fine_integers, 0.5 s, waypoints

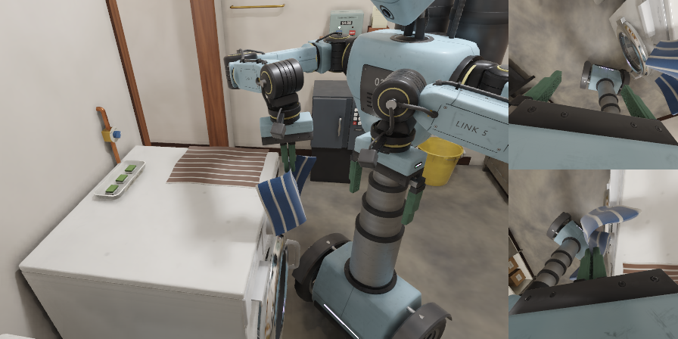R 407 -5 1023, -6 6 -100, 82 -56 -8, 2. L 370 218 1040, 0 0 -100, 0 -100 0, 110. Camera 838 515 1448, -45 -71 -54, -82 56 -5
40722,-474,102345,-27069,-14320,331,229,37040,21798,104046,-31415,-19,4,11000

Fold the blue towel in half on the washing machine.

40735,-491,101444,-26911,-14242,396,0,37036,21796,104047,-31418,-14,7,11000
